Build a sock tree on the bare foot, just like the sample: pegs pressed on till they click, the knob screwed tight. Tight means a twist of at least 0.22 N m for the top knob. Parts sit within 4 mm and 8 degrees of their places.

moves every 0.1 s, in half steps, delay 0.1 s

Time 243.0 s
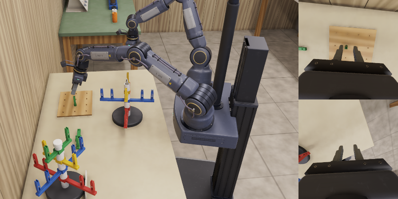C536 R483733671500600499529501596033e549632667 L407746600466594496488500599033e495670569

L501500498
hold
hold
hold
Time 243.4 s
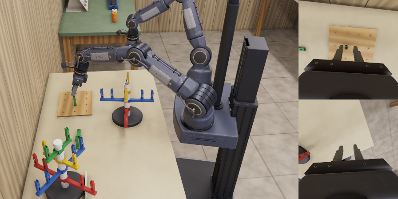C536 R483733671500600499529501596033e549632667 L407747600466594496488500599033e495670569

hold
hold
L503498495
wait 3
L502528491500498500500
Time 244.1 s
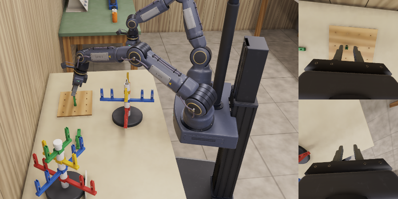C536 R483733671500600499529501596033e549632667 L407747599466594496488500599033e495670569

L503558485500496500500
L501564487
L500550492500498502467
L503528495
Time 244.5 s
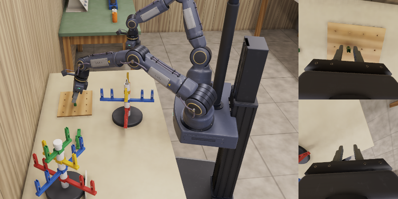C536 R483733671500600499529501596033e549632667 L407758597466594495486500599033e494674569

L503510497
hold
hold
hold
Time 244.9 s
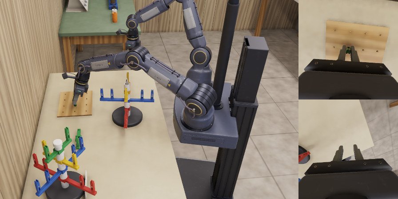C536 R483733671500600499529501596033e549632667 L407760597466594495485500599012e493675570

hold
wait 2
L502472500
L503444495
L511416469500502500500
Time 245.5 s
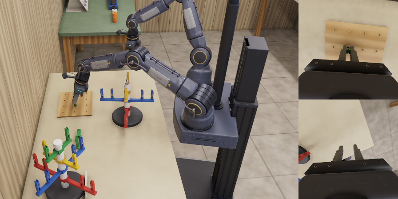C536 R483733671500600499529501596033e549632667 L407759597466594495485500599012e493674570

L520404438
L528418409
L534446389
L533474377500502498500
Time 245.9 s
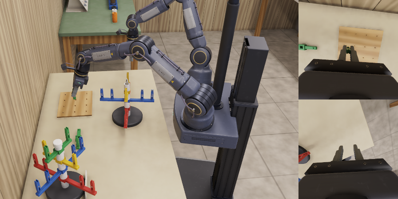C536 R483733671500600499529501596033e549632667 L411740585465594496487500599012e499657561

L533496375
L530528384
L528552399
L521560423
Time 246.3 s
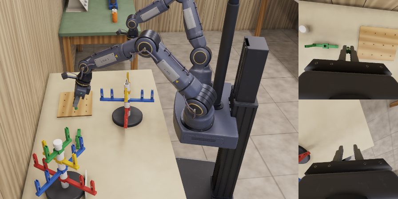C536 R483733671500600499529501596033e549632667 L417740559466594496488500599012e504645545

L512556448
L506550474
L504540489
L503518497
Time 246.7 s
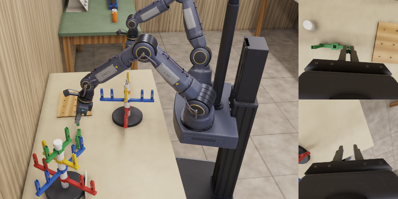C536 R483733671500600499529501596033e549632667 L420754547466594496487500599012e500649540

hold
L502498500
hold
hold
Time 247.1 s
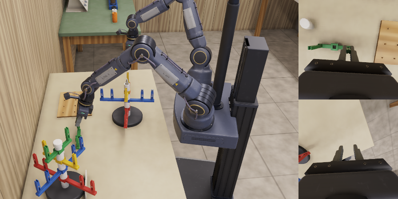C536 R483733671500600499529501596033e549632667 L420756547466594496487500599012e499649540

hold
hold
L500498502
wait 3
L502506500
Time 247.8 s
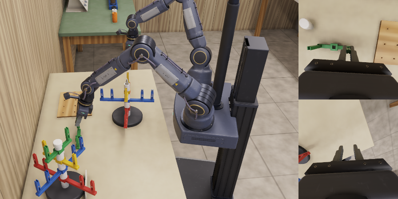C536 R483733671500600499529501596033e549632667 L420755547466594496487500599012e499649540

L502514501500500502500
L502516501
L502516501
L502516501
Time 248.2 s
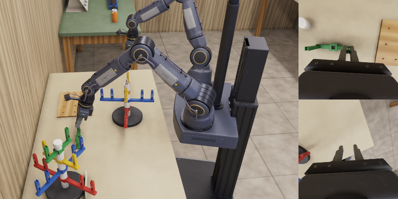C536 R483733671500600499529501596033e549632667 L420758547465594496487500599012e498650541

L504516499
hold
L504508499
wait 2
L502506500500500498521
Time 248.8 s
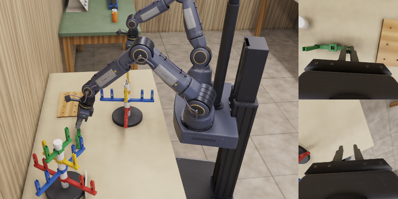C536 R483733671500600499529501596033e549632667 L420760547465593496487500599012e498651542

L502504500
L504502499
hold
L502498500
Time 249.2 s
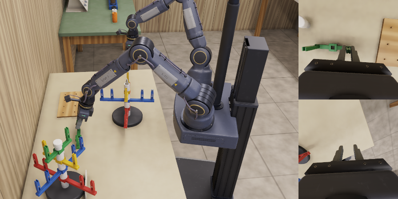C536 R483733671500600499529501596033e549632667 L420760547466594495488500599023e498651542

L502490500
L502472500
L501454498502502500500
L501438498501510498500
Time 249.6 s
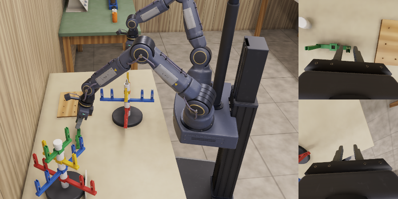C536 R483733671500600499529501596033e549632667 L420756547466594496488500599033e499650541

L503436497499520496500
L505452495500540492500
L506474490499560486500
L507486484496568484500
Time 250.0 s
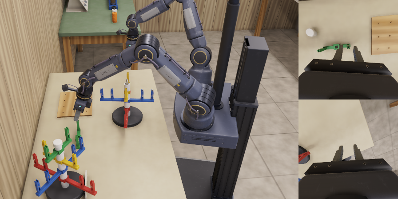C536 R483733671500600499529501596033e549632667 L421744546472596505518500598033e502646529

L507490486496568484515
L507492486495570487500
L507494484491570488500
L506492482489570488500
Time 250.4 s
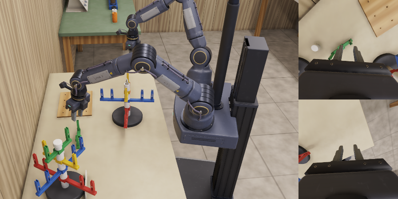C536 R483733671500600499529501596033e549632667 L422743543485598511560500580033e500649521

L506494482488568491500
L507494478488568493500
L504494474486568493500
L504500472486558495500
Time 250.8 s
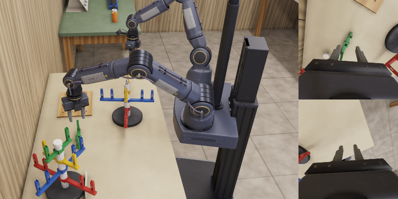C536 R483733671500600499529501596033e549632667 L423741538499600505594500533048e496655518

L504508472491544498500
L504520481496524499500
L504528489
L501520498
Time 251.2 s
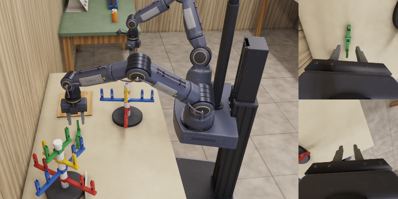C536 R483733671500600499529501596033e549632667 L423745534501600501599499513048e495657517

hold
L502498500
hold
hold
L502528500
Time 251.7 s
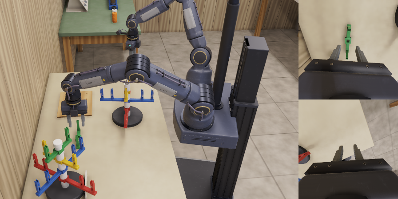C536 R483733671500600499529501596033e549632667 L423746534500600501599499513048e494658517

L503556497
L503566497498498500500
L501562498
L502558500
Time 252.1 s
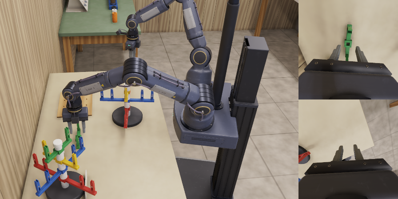C536 R483733671500600499529501596033e549632667 L423758534500600500599500514048e491662517

L502550500500500500460
L502526500500500502460
L502508500500500502460
hold
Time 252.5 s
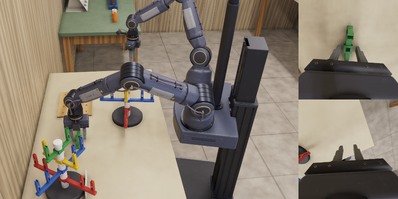C536 R482733671500600499529501596033e549632667 L424767534500600500599500514048e489667518

hold
L502498500500500500465
hold
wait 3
L501472498
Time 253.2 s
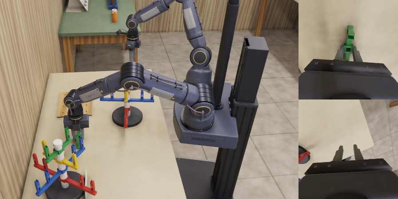C536 R483733671500600499529501596033e549632667 L424767534500600500599500514028e489667518

L506442499500496500500
L519408510500480500500
L530386522500464500500
L532376523500454498500
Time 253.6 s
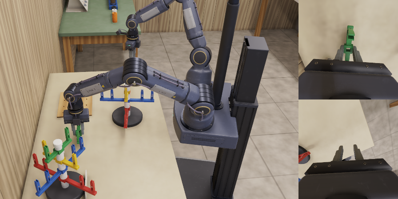C536 R482733671500600500529501596033e549632667 L425756534500600500598500520027e493659518

L532376523501448498500
L532376523502444500500
L535382527500442498500
L549388536500440498500
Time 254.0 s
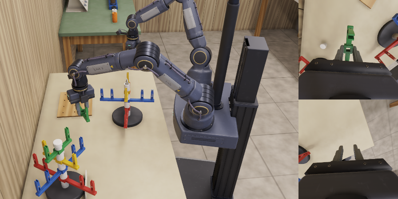C536 R483733671500600499529501596033e549632667 L432728540499600501583500556027e504644520

L564402547500438500500
L583424559500438500500
L596454568500442498500
L601478571500446498500
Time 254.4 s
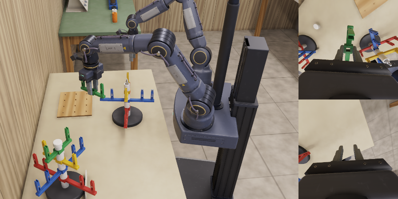C536 R483733671500600499529501596033e549632667 L448706552499600500544500590027e522630524

L604492574502448500500
L598500568502456500500
L583500557500468498500
L559498542500478498500
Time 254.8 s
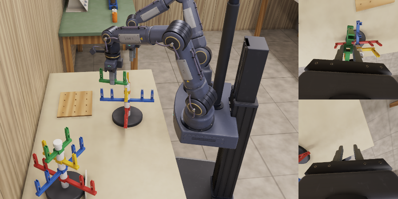C536 R483733671500600499529501596033e549632667 L467705565499600500513500599027e531626525

L535496525502488500500
L517498512
L509498504500498500500
hold
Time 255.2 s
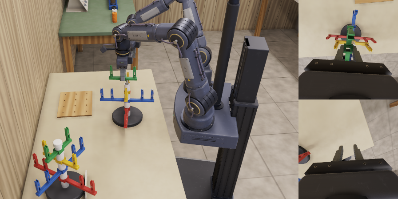C536 R483733671500600499529501596033e549632667 L476704572500600500502500600027e535624526

L502498500500500500500
hold
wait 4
L503500497
hold
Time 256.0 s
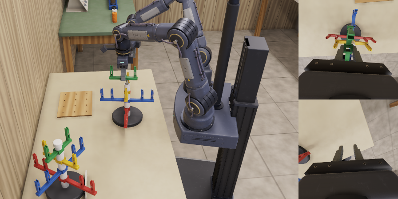C536 R483733671500600499529501596033e549632667 L476705572500600500502500600027e535624526

hold
L501498498
hold
L504500501
L513502513
L522508526500500502500
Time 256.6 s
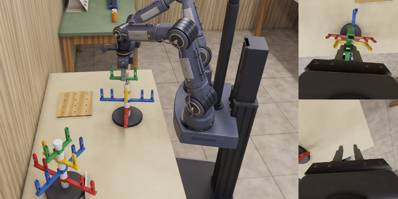C536 R483733671500600499529501596033e549632667 L477705573500600500501500600027e535624525

L522516524
L516522515500500502500
L507520504
L502516500
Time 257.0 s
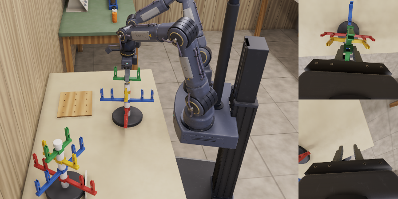C536 R483733671500600499529501596033e549632667 L480709577499600500502500600027e535624527

L501512498
L502510500
hold
hold
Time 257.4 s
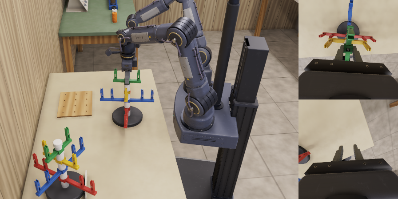C536 R483733671500600499529501596033e549632667 L480712577498600500501500600027e535624528

hold
L503508497
L504514499
L504510499
hold
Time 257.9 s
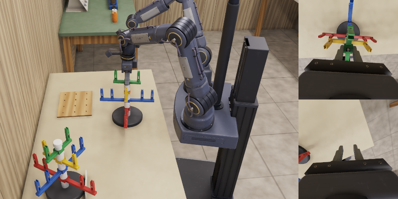C536 R483733671500600499529501596033e549632667 L480713577498600500501500600027e534624528

hold
L503500497500500500521
L503498497
L503496497
L503494497
L501494498
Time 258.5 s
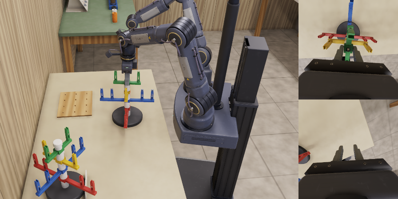C536 R483733671500600499529501596033e549632667 L480713577498600500501500600044e534624528

L500492500
L500474500
L500452500
L501432498
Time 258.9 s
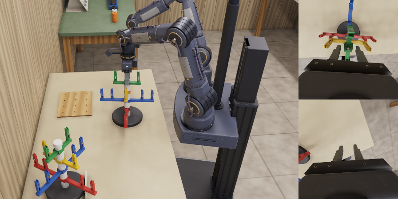C536 R483733671500600499529501596033e549632667 L480711577498600500501500600048e535624527

L500422490500500500508
L487450460
L471490427
L455526404
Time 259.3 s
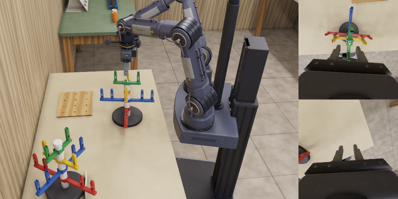C536 R483733671500600499529501596033e549632667 L479697574498600500502500600056e538623524

L449550397500502498500
L448562393
L449564395500502500500
L448562399
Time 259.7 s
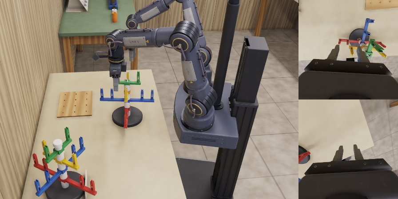C536 R483733671500600499529501596033e549632667 L468707552500600500502500600056e536625519

L443564405498504500500
L435564415
L424564419500502502500
L412562432500502502500
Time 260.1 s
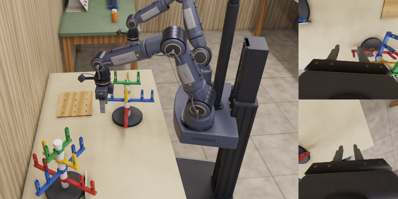C536 R483733671500600499529501596033e549632667 L454721531500600500505500600056e525630517

L403560445500504500500
L395560455
L396558461499502502500
L401554464499502502500
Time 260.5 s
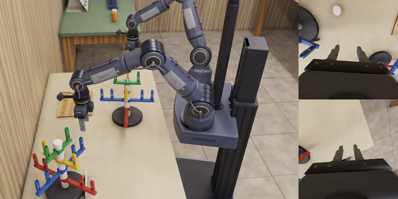C536 R482733671500600500529501596033e549632667 L433735518501600501507499600056e505645517

L404550465
L417550470500502502500
L435550476
L462544488
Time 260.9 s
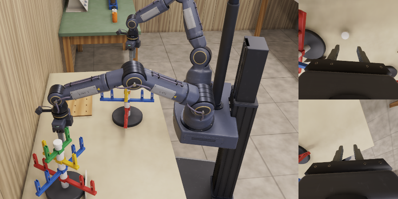C536 R482733671500600500529501596033e549632667 L413747509501600500508500600056e488668517

L485538497
L499520502
hold
hold
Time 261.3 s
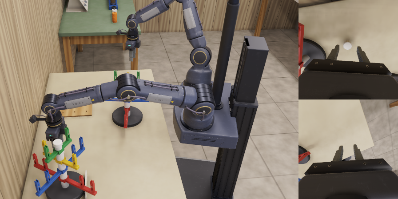C536 R483733671500600500529501596033e549632667 L408755508500600500509500600056e484680517

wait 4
L502498501
hold
hold
L502498501
hold
L504500501
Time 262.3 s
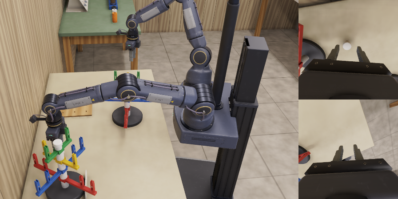C536 R483733671500600499529501596033e549632667 L407755508500600500509500600056e484680517

L505516497
L506536490
L506542492
L504536499500500500460
